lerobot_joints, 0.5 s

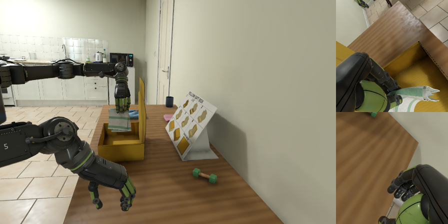R joints 84 64 -91 113 58 -59 50, 507 -263 141, 0 0 -100, 99 12 0, 41, tips 15 19 124, 21 75 125, 4 75 126, -12 75 122, -28 78 110. L joints 90 57 -87 69 125 -85 -78, 509 325 200, 0 -1 -100, -1 100 -1, 0, tips 15 -35 125, 21 -50 125, 4 -50 126, -12 -47 121, -27 -49 109. Torso joints 381. Base. Camera 545 -701 511, 20 93 -29, 98 -19 5
{"right_j1.pos": 84.3, "right_j2.pos": 64.4, "right_j3.pos": -91.2, "right_j4.pos": 112.6, "right_j5.pos": 57.6, "right_j6.pos": -58.6, "right_j7.pos": 50.4, "right_grip.pos": 43, "right_thumb_x.pos": 14.8, "right_thumb_y.pos": 18.8, "right_thumb_z.pos": 124.2, "right_index_x.pos": 21.1, "right_index_y.pos": 75.3, "right_index_z.pos": 125.1, "right_middle_x.pos": 3.6, "right_middle_y.pos": 74.6, "right_middle_z.pos": 125.7, "right_ring_x.pos": -12.3, "right_ring_y.pos": 75.3, "right_ring_z.pos": 121.9, "right_little_x.pos": -27.7, "right_little_y.pos": 77.7, "right_little_z.pos": 109.6, "left_j1.pos": 89.9, "left_j2.pos": 56.7, "left_j3.pos": -86.6, "left_j4.pos": 69.0, "left_j5.pos": 125.3, "left_j6.pos": -84.6, "left_j7.pos": -77.9, "left_grip.pos": 0, "left_thumb_x.pos": 14.7, "left_thumb_y.pos": -35.5, "left_thumb_z.pos": 125.5, "left_index_x.pos": 21.3, "left_index_y.pos": -49.5, "left_index_z.pos": 125.4, "left_middle_x.pos": 4.2, "left_middle_y.pos": -49.7, "left_middle_z.pos": 125.7, "left_ring_x.pos": -12.4, "left_ring_y.pos": -47.3, "left_ring_z.pos": 121.3, "left_little_x.pos": -27.5, "left_little_y.pos": -48.6, "left_little_z.pos": 109.4, "t1.pos": 380.9, "forward.pos": 0.0, "left.pos": 0.0, "turn_left.pos": 0.0}

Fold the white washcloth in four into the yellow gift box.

{"right_j1.pos": 84.2, "right_j2.pos": 64.4, "right_j3.pos": -91.1, "right_j4.pos": 112.6, "right_j5.pos": 57.6, "right_j6.pos": -58.6, "right_j7.pos": 50.4, "right_grip.pos": 43, "right_thumb_x.pos": 14.8, "right_thumb_y.pos": 18.9, "right_thumb_z.pos": 124.2, "right_index_x.pos": 20.8, "right_index_y.pos": 75.1, "right_index_z.pos": 125.1, "right_middle_x.pos": 3.7, "right_middle_y.pos": 74.1, "right_middle_z.pos": 125.6, "right_ring_x.pos": -12.3, "right_ring_y.pos": 75.4, "right_ring_z.pos": 121.8, "right_little_x.pos": -27.6, "right_little_y.pos": 77.9, "right_little_z.pos": 109.5, "left_j1.pos": 82.0, "left_j2.pos": 56.0, "left_j3.pos": -87.7, "left_j4.pos": 61.8, "left_j5.pos": 125.8, "left_j6.pos": -81.3, "left_j7.pos": -88.4, "left_grip.pos": 0, "left_thumb_x.pos": 16.5, "left_thumb_y.pos": -52.7, "left_thumb_z.pos": 119.7, "left_index_x.pos": 19.9, "left_index_y.pos": -41.8, "left_index_z.pos": 122.1, "left_middle_x.pos": 4.7, "left_middle_y.pos": -46.0, "left_middle_z.pos": 123.3, "left_ring_x.pos": -12.4, "left_ring_y.pos": -47.2, "left_ring_z.pos": 121.3, "left_little_x.pos": -27.0, "left_little_y.pos": -49.2, "left_little_z.pos": 109.3, "t1.pos": 381.0, "forward.pos": 0.0, "left.pos": 0.1, "turn_left.pos": 0.0}
